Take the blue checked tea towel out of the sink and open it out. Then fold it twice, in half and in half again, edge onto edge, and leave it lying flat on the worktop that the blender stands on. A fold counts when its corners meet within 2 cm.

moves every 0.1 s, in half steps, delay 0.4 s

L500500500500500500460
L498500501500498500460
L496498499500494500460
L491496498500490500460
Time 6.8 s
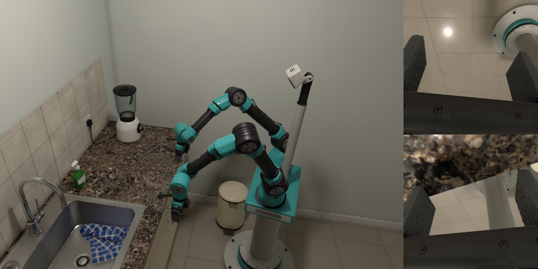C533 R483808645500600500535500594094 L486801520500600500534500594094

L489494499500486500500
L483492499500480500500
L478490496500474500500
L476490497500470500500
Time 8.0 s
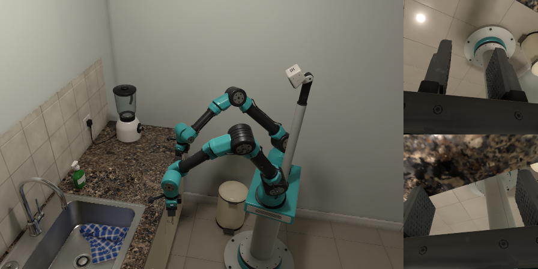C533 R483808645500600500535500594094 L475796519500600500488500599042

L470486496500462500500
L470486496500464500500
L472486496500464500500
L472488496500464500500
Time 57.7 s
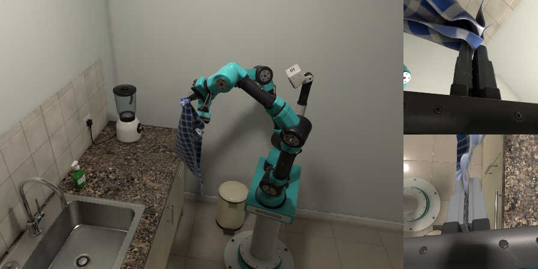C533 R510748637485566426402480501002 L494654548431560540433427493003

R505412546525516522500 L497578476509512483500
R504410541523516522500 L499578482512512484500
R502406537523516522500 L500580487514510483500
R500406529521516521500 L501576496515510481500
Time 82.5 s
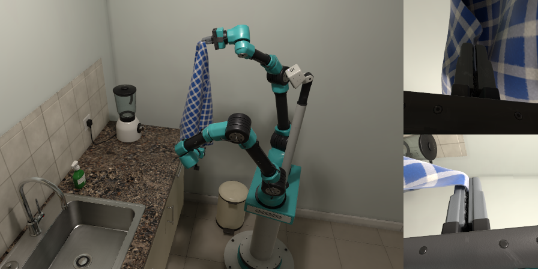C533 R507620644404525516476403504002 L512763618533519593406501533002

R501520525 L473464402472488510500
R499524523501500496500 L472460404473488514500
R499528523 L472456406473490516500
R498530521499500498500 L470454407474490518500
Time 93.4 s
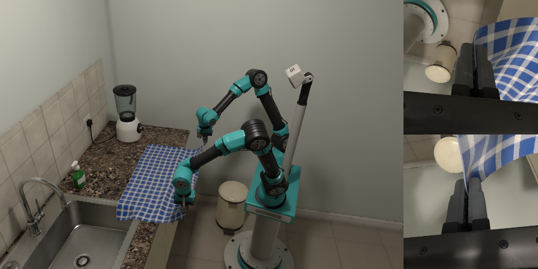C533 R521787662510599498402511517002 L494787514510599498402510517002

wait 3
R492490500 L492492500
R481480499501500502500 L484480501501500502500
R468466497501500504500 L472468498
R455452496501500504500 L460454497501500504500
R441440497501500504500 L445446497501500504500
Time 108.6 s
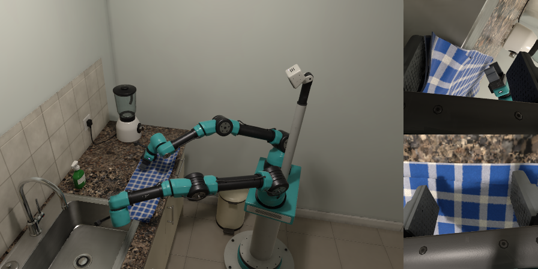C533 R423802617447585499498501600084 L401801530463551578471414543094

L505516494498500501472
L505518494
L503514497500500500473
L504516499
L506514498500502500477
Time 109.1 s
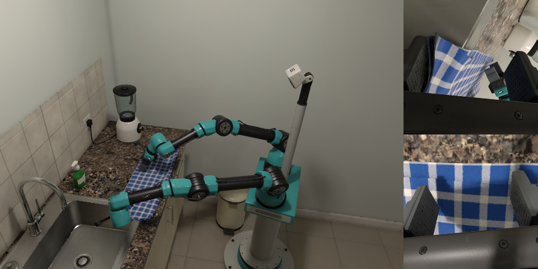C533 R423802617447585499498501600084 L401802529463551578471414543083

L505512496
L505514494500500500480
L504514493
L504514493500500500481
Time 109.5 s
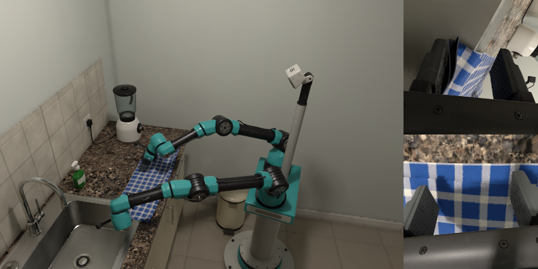C533 R423802617447585499498501600084 L402806529463551577472414543048

L504514493
L504514493500500500485
L503510495
hold
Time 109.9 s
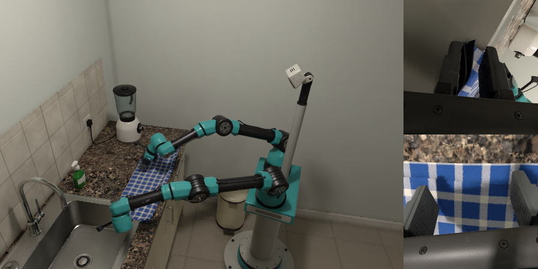C533 R423802617447585499498501600084 L403809527463551578472414543019

hold
hold
hold
R500502500
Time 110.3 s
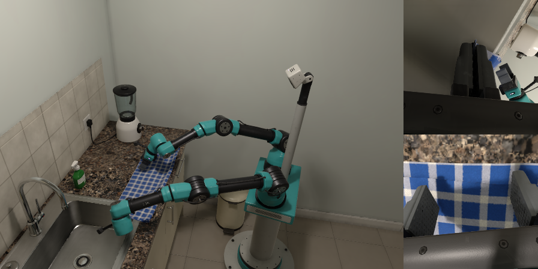C533 R423802617447585499498501600084 L404811526463551578472414543003

R500508500
R500510500
R500510500
R500508500
R500506500
R500506500
R500506500
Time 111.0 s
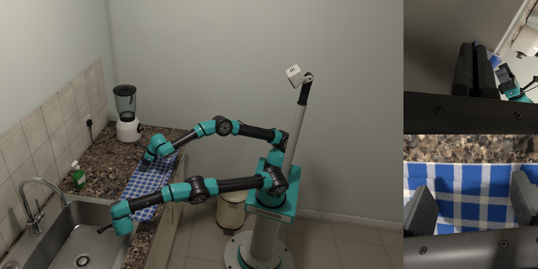C533 R423804617447585499498501600084 L404811526463551578472414543003

R500506500
R500506500
R500508500
R500500500
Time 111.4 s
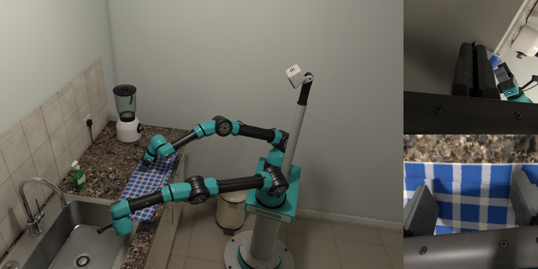C533 R423805617447585499498501600084 L404811526463551578472414543003

hold
hold
hold
hold
hold
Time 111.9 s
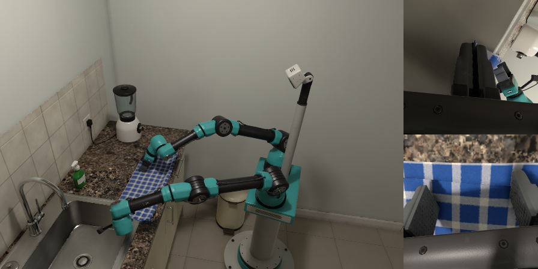C533 R423805617447585499498500600084 L404811526463551578472414543003

hold
R498502501
R494502500
R490502501
R486502502
R485502505
R484502503
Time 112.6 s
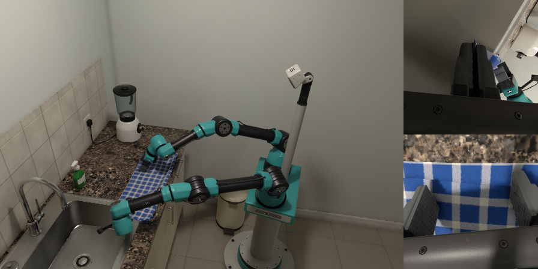C533 R423805617447585499498500600084 L404811526463551578472414543003

R486502502
hold
hold
hold
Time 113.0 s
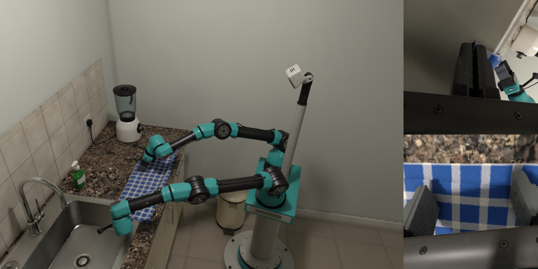C533 R420805618447585499498501600084 L404811526463551578472414543003

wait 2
R498496501 L500496500496502501500
R500488500 L502494499492506502500
R503478497502500499500 L504488501487512506500
R508470491502500499472 L504484501483516507500
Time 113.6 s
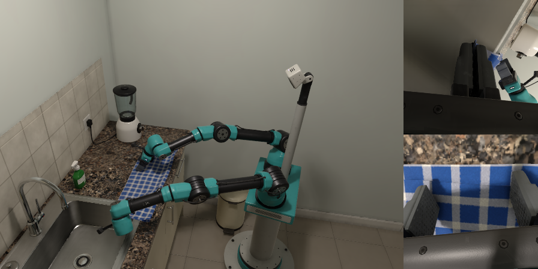C533 R419805618447585499498500600084 L404811526463551578472414543003

R516466483 L506480500478520509500
R522464477501498502500 L509482502474522510500
R528470469 L509482502474524510500
R531474464499496502500 L507486502474524510500
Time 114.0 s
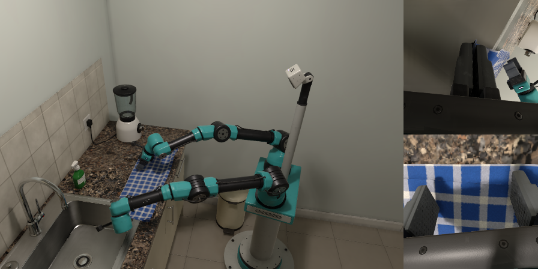C533 R419802617447585499498500600084 L404809526466556576477417551003

R534476459499496504500 L507488504472524510500
R534476461499496504500 L507486502472524510500
R535478456499496502500 L509486502472524510500
R534480453499494504500 L509486502474524510500
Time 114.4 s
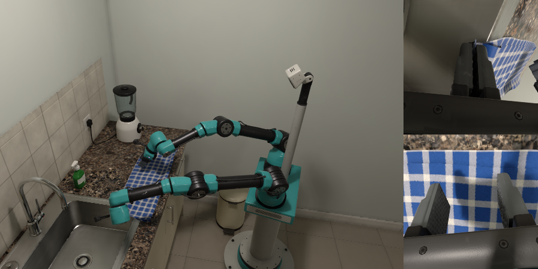C533 R424796612446584499497499600056 L406805526474567569493427568003

R535484448500494506500 L508486500474522510500
R536488437498496509500 L506490500472524510500
R539494426499496511500 L507488502472524510500
R538498416498494513500 L507490502472524510500
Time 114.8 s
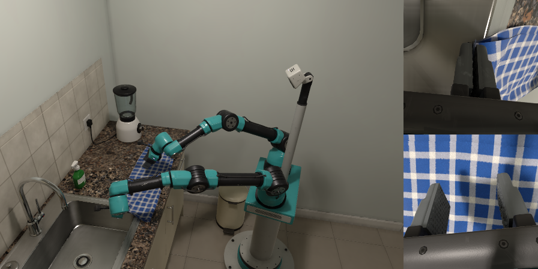C533 R432790602444582497494500600056 L408802527480578559512443581003

R539500412498494515500 L507490502472524510500
R537502412498494515500 L507490502474522510500
R536504408497494518500 L506490500476522509500
R531506407497494518500 L507490502478520509500
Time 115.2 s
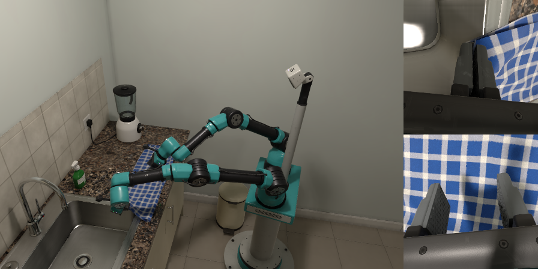C533 R440788588438578495491500600056 L409800527483588545531461587003

R520508405497494518500 L504496501483514505500
R511508401497494518500 L502494499488510503500
R501512396495494518500 L500498500492506502500
R494512395495494518500
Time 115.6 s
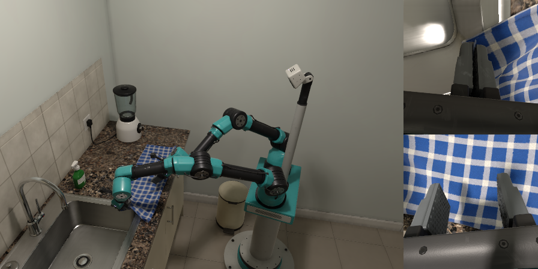C533 R447789568429570491487499599056 L411798527482594531548481586003

R490514396497496518500
R490512401497496518500
R489512412496496516500
R485512421498496513500
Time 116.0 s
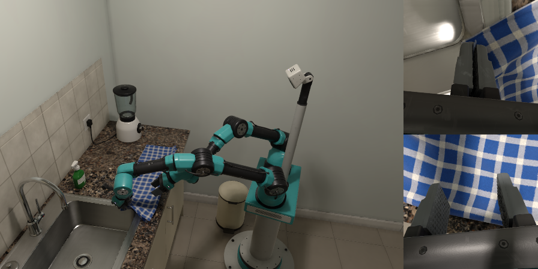C533 R449791547421560486483500599056 L411797527482595524554489584003

R487512433498496509500
R489510449498498507500
R492506465
R494504479499500504500
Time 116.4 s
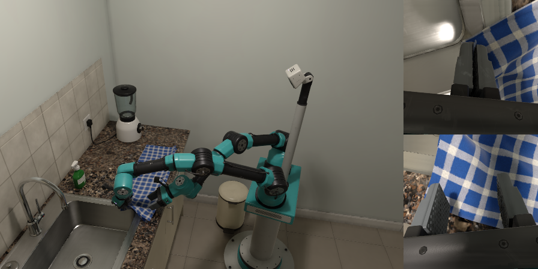C533 R447794526415550483480500598056 L411797527482595524554489584003

R497502488
hold
hold
hold
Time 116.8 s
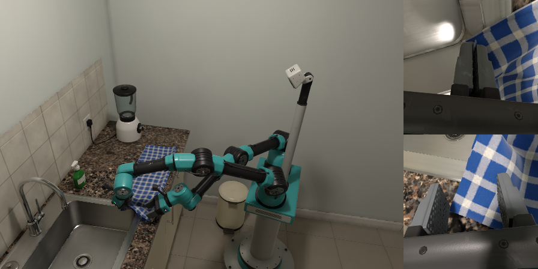C533 R445796516413546481479500598056 L411797527482595524554489584003

R498500499502500499496
R499504496506500500500
R504508493507500502500
R505508494
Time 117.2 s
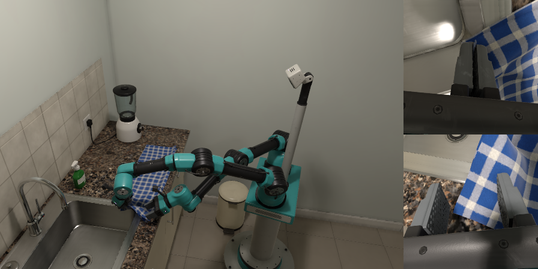C533 R445796515413545481479500598056 L411797527482595524554489584003

R503510497
R501512496500498500500
R501512498
R500512500
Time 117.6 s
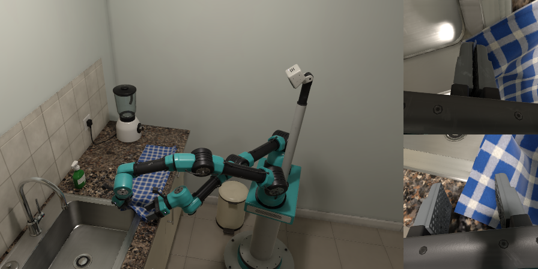C533 R445797514413545482478496598052 L411797527482595524554489584003

R498510501
R500514500
R500512500
R500510500
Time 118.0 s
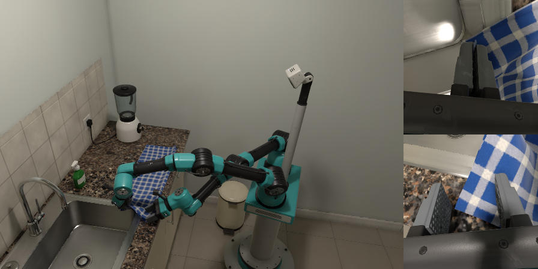C533 R445799514413545482478496597052 L411797527482595524554489584003

R499510498
R500506500
R500506500
R498504501
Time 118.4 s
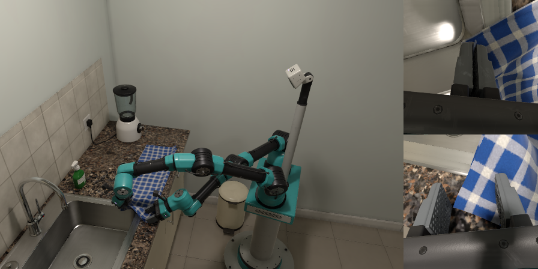C533 R445802514413545482478496597052 L411797527482595524554489584003

R499506498
R502506499
R500506500
R500506500
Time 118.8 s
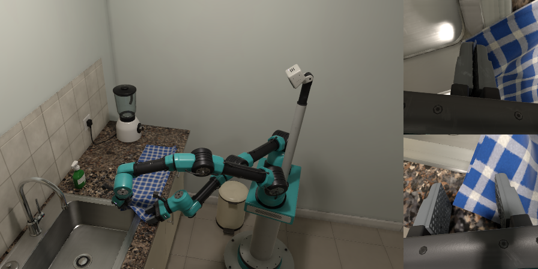C533 R445803514413545482478496597052 L411797527482595524554489584003

R502508499
R500500500
hold
L500500500
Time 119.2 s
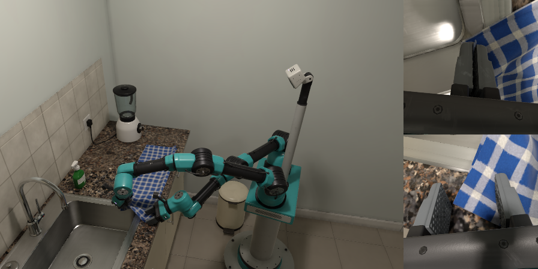C533 R445804514413545482478496597051 L411797527482595524554489584003

hold
hold
hold
R500502500
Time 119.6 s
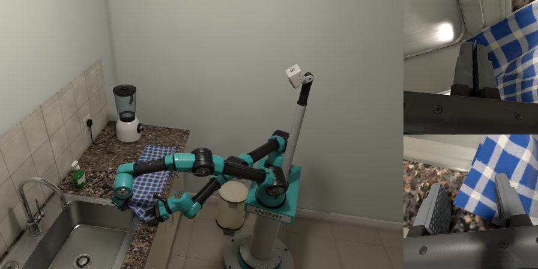C533 R445804514413545482478496597052 L412797527482595524554489584003

R500504500500500500492
R499504502
R498504507500500500486
R498504509
R498504509500500500490
R498504507499500498490
R498504507499500498490
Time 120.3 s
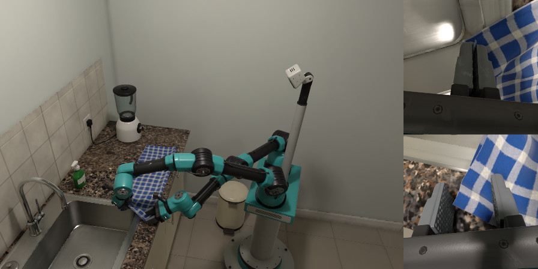C533 R445804514413545481477496597040 L412797527482595524554489584003

R500506506
R498506509500500500492
R498506509
R498506509499500498494
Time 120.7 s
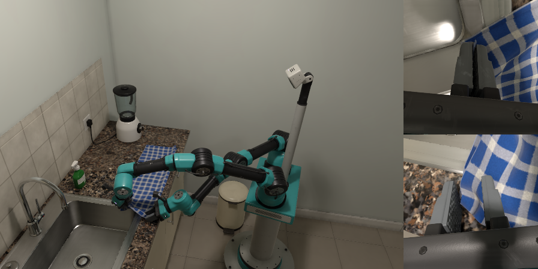C533 R444804515413545482478496597022 L412797527482595524554489584003

R498506509499500498494
R498506507
hold
hold
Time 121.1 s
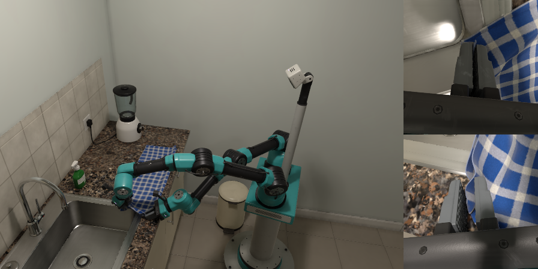C533 R444804517412544482478496597010 L412797527482595524554489584003

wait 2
R500500506 L499496502
R500494513 L497490505500498500500
R499480523499502498500 L494482508500496500500
R500464529 L493476512500494500500
